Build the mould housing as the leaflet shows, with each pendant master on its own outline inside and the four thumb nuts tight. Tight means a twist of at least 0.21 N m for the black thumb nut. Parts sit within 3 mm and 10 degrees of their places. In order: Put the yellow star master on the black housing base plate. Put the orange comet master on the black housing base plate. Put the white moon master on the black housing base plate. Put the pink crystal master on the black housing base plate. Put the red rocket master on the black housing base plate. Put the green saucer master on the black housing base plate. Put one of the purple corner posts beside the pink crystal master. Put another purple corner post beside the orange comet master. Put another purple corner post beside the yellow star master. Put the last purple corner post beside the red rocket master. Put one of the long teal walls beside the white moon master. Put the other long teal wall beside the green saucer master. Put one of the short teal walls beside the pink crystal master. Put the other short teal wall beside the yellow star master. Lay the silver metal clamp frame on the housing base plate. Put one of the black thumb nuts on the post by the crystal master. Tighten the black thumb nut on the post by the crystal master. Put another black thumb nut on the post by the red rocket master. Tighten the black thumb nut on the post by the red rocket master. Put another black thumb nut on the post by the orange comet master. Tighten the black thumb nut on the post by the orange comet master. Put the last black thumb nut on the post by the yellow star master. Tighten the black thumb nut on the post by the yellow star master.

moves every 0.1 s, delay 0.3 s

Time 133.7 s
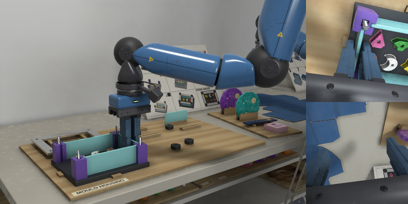C513 R610554601501600500423500436094e651520537 L486574460500600500420500440014e565522448

L514499536500520500500
L520500551500527500500
L524500559500532500500
L525500562500533500500
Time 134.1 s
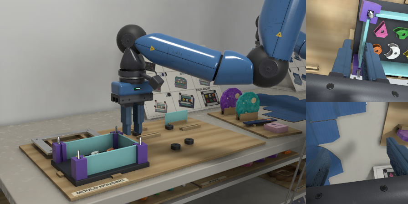C513 R610554601501600500423500436094e651520537 L488567464500600500415500447026e566522449

L524500563500534500500
L524500563501534499500
L524500563501534499500
L524500563501534500500
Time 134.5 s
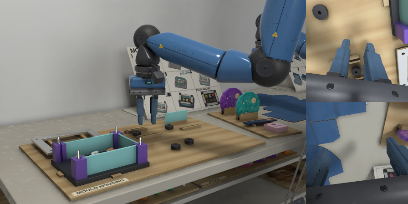C513 R610554601501600500423500436094e651520537 L497567489500600500401500490026e568522453

L524500564501534500500
L524500563500533499500
L521500556500530500500
L518501547501525500500
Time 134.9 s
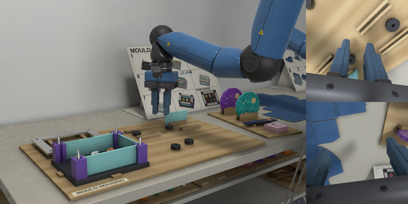C513 R610554601501600500423500436094e651520537 L508567517500600500409500541026e565521462

L512505530501516499500
L505507513501507500500
L502506503501503500500
hold
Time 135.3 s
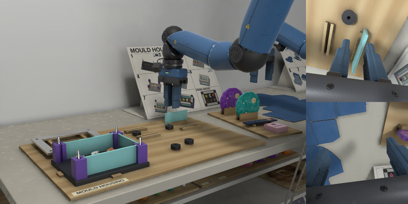C513 R610555602501600500423500436094e651520537 L517568542500600499436501577026e562516475

hold
hold
L499501500
L499505500
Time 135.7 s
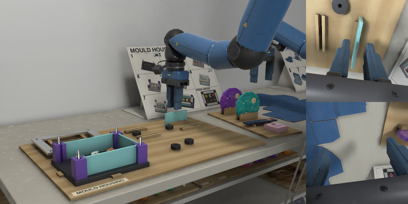C513 R610554601501600500423500436094e651520537 L519570545500600500441500581026e562516477

L499514500
L500522500
L500519499
L500512499
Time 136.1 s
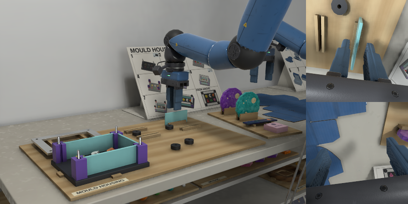C513 R610555601501600500423500436094e651520537 L519571545500600500441500581026e561516477

L500506500
hold
hold
L500499500500500500474
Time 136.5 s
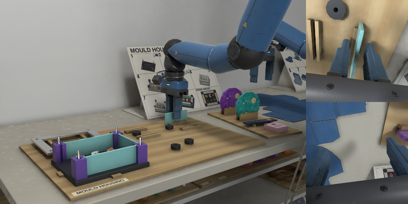C513 R610554601501600500423500436094e651520537 L518579545500600500441500581026e561516477

hold
hold
hold
hold
hold
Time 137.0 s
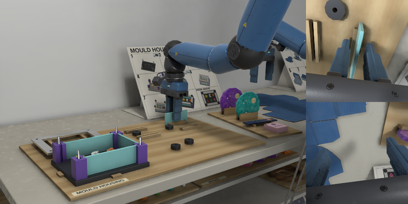C513 R610554601501600500423500436094e651520537 L518580545500600500441500581026e561515478

hold
hold
L500494499
L500486499
L499473498500499500500
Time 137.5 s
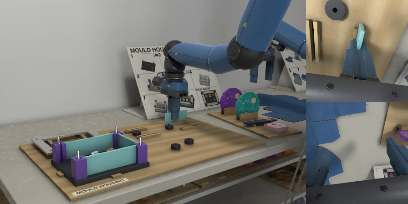C513 R610554601501600500423500436094e651520537 L518580545500600500441500581004e561515478

L496463493500497500500
L488461479500491500500
L480465465499486500500
L473477453499481499500
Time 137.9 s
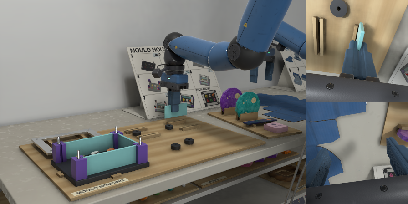C513 R610555601501600500423500436094e651520537 L518571544500600500440500580004e562516477

L468490444500477499500
L466497441500476500500
L466500441499475500500
L466501442499475500500
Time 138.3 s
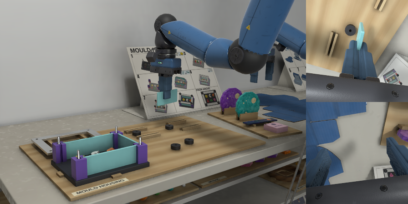C513 R610555601501600500423500436094e651520537 L508558528501600500423500564004e560518471

L465501442499476500500
L465500443499476500500
L464500442499475501500
L464500441499475501500
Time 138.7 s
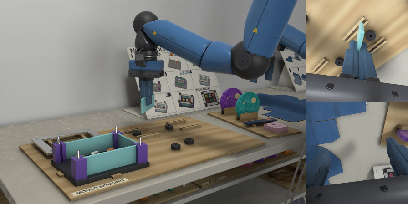C513 R610554601501600500423500436094e651520537 L494558502501600501405500532004e559520461

L465500442499476500500
L465500442499476500500
L465500442499475500500
L465500442499475500500
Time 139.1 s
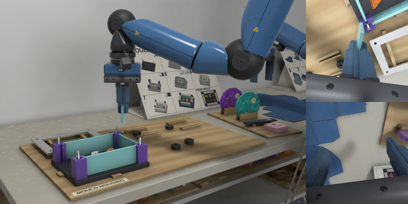C513 R610554601501600500423500436094e651520537 L478558477500600501400501495004e554519455

L465500443500476501500
L469500449500479501500
L475501457499483501500
L485505473499489500500
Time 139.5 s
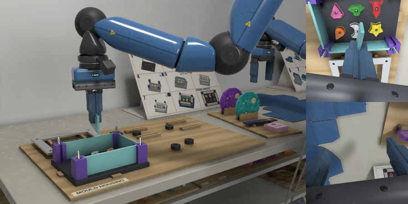C513 R610554601501600500423500436094e651520537 L463558452501600501409501459004e543515449

L493510488500495500500
L498512497
L500511500
hold
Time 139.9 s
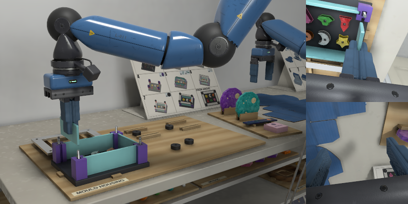C513 R610554601501600500423500436094e651520537 L454560436501600501420501441004e534510442

L500502500
hold
hold
hold
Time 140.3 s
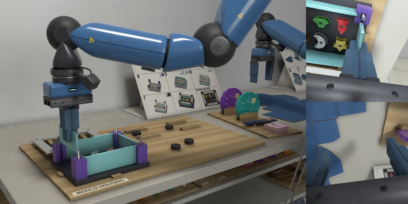C513 R610555601501600500423500436094e651520537 L454563436500600501420501440004e534510442

L500500500499499500500
L500502500
L500503500
L500503499
L500503499
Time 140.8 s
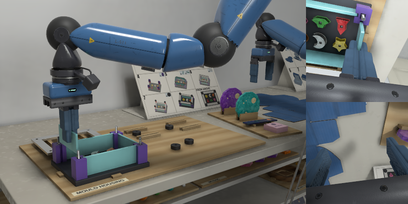C513 R610554601501600500423500436094e651520537 L454564436500600500420500440004e534510442

L500504500
L500504500
L500504500
hold
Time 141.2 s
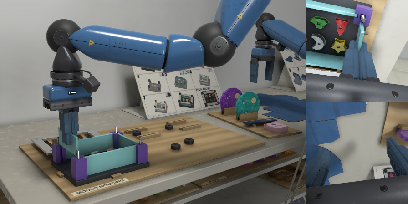C513 R610554601501600500423500436094e651520537 L454565436500600500420500439004e534510442

L500501500
hold
hold
hold
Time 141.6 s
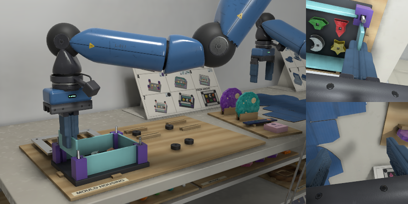C513 R610554601501600500423500436094e651520537 L454567436500600500420500439004e534510442

L501504500
L501509500
L500512500
L500513500
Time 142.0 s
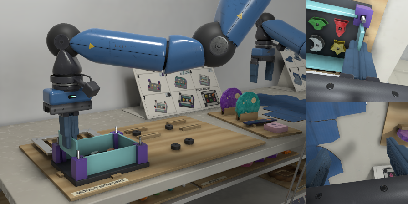C513 R610554601501600500423500436094e651520537 L454567436500600500420500439004e534510442

L500512500
L500511499
L500509499
L500506500500500501515
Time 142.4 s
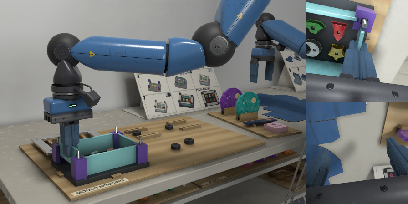C513 R610554601501600500423500436094e651520537 L454573436501600500420500439004e534510442

L500503500500500501510
hold
hold
hold
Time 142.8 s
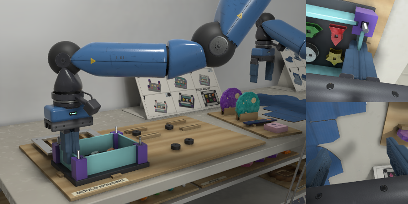C513 R610554601501600500423500436094e651520537 L454577436500600500420500439004e534510442

hold
L500498500
L501494500
L501488500
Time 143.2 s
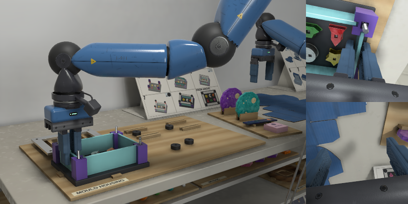C513 R610554601501600500423500436094e651520537 L454577436500600500420500439014e534510442

L500481500
L500477501500499499523
L500484507500493499500
L500493514500485500500
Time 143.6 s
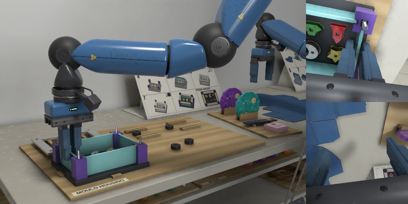C513 R610554601501600500423500436094e651520537 L454573436499600500420499439014e534510442

L501499527500473500500
L502500539500461500500
L503500545500454500500
L503499546501452500500
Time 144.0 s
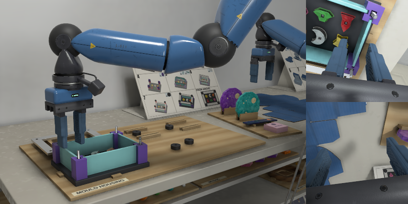C513 R610554601501600500423500436094e651520537 L454567440500600500432500427037e534510443

L503499545501451500500
L502499544500452500500
L502502541500456500500
L501504536501461500500
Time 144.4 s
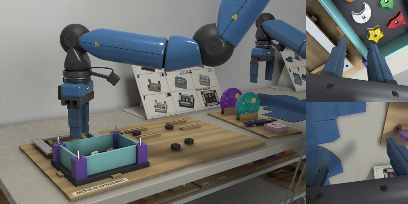C513 R610555601501600500423500436094e651520537 L455567460500600500494500400037e535511450

L501507524501474500500
L501509511501488500500
L500506504
L500501500500499501500
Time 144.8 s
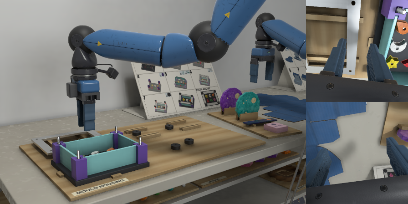C513 R610555601501600500423500436094e651520537 L456568477500600500554500416037e533509457

hold
L500500500500500500500
hold
hold
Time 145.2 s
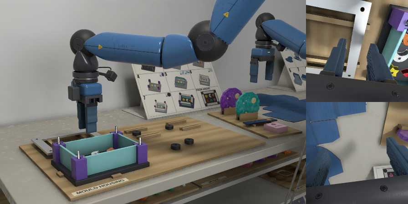C513 R610554601501600500423500436094e651520537 L456571478500600500559500419037e533509458

L500500499
L500502499
L500509499
L500517500
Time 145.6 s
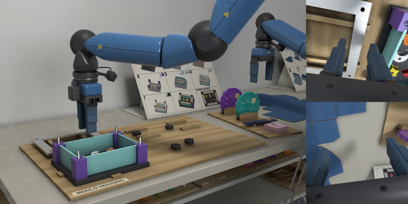C513 R610555601501600500423500436094e651520537 L456571479500600500559500419037e533509458

L501522500
L500523500
L500517500
L500509499
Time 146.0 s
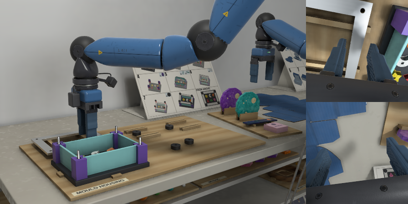C513 R610554601501600500423500436094e651520537 L456576478500600500559500419037e533508458

hold
hold
L500500500500500500463
hold
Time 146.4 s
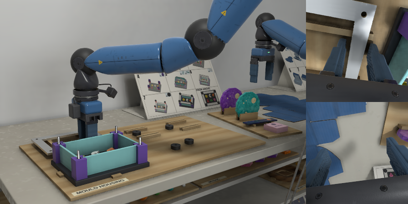C513 R610555601501600500423500436094e651520537 L456583478500600500559500419037e532508459

hold
hold
hold
hold
